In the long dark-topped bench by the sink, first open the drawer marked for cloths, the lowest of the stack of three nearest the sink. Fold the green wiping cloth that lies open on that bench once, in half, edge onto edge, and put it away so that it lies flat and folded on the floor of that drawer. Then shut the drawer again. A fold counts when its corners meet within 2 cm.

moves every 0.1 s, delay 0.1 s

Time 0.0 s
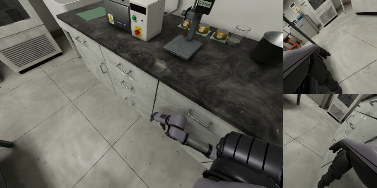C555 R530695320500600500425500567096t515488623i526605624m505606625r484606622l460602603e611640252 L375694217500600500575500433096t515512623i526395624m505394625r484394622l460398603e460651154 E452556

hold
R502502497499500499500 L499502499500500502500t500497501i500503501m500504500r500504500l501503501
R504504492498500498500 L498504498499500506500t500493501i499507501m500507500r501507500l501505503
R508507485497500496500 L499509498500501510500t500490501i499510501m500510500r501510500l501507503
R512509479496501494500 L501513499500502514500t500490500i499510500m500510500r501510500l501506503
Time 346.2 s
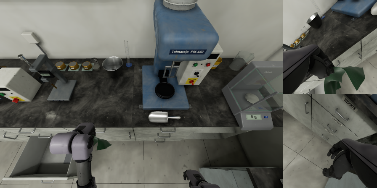C557 R568704227499590457500543590041t515519624i523575625m505575625r489540566l473538559e556635148 L432665284497598482499482402000t514461624i521450625m505452625r488457555l472460551e444656205 E500557

L500532466495500499500
L499533467496500500500
L500534467497500500500
L501534468498500500500
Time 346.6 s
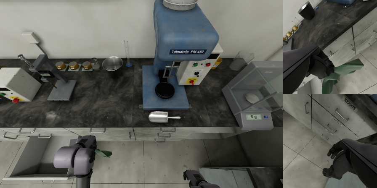C557 R568704227499590457500543590041t515519624i523575625m505575625r489540566l473538559e556635148 L431679269498597475499475403000t514461624i521450626m505452625r488457555l472460551e444654186 E500557

L500534468
L499530471499500500500
L499523478499500500500
L500512489
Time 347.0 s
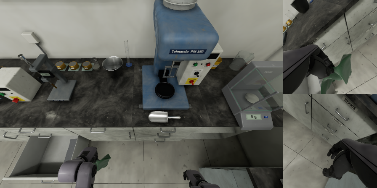C557 R568704227499590457500543590041t515519624i523575625m505575625r489540566l473538559e556635148 L431692257498596473499473404000t514461624i521450626m505452625r488457555l472460551e443649169 E500557

hold
hold
hold
hold
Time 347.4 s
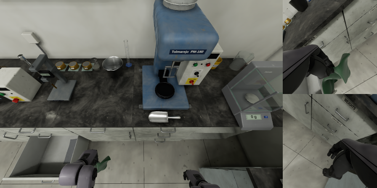C557 R568704227499590457500543590041t515519624i523575625m505575625r489540566l473538559e556635148 L431694255498596473499473404000t514461624i521450626m505452625r488457555l472460551e443647166 E500557

hold
hold
hold
hold
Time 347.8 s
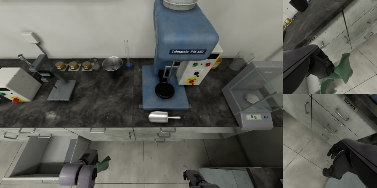C557 R568704227499590457500543590041t515519624i523575625m505575625r489540566l473538559e556635148 L431694255498596473499473404000t514461624i521450626m505452625r488457555l472460551e444647166 E500557

hold
hold
hold
hold
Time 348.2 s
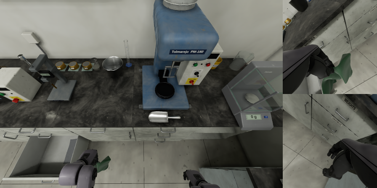C557 R568704227499590457500543590041t515519624i523575625m505575625r489540566l473538559e556635148 L431694255498596473499473404000t514461624i521450626m505452625r488457555l472460551e444647166 E500557

hold
E501500
E515500
E542500
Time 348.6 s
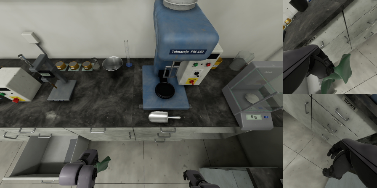C557 R568704227499590457500543590041t515519624i523575625m505575625r489540566l473538559e556635148 L432694255498596473499473404000t514461624i521450626m505452625r488457555l472460551e443647166 E500557

E574500
E596500
E596500
E574500
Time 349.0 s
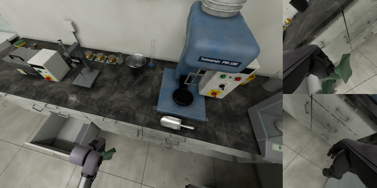C557 R563704207487590459527543586041t515519624i523575625m505575625r489540566l473538559e528635135 L441694274490596475471473408000t514461624i521450626m505452625r488457555l472460551e426647186 E517557

hold
hold
hold
hold
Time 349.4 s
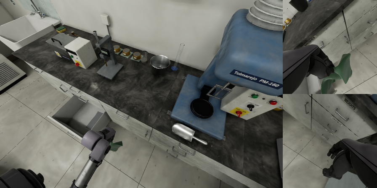C557 R556704196479590462543543579041t515519624i523575625m505575625r489540566l473538559e508635132 L450694285485596477453473416000t514461624i521450626m505452625r488457555l472460551e418647201 E528557

hold
hold
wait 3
B500502500
B500506500
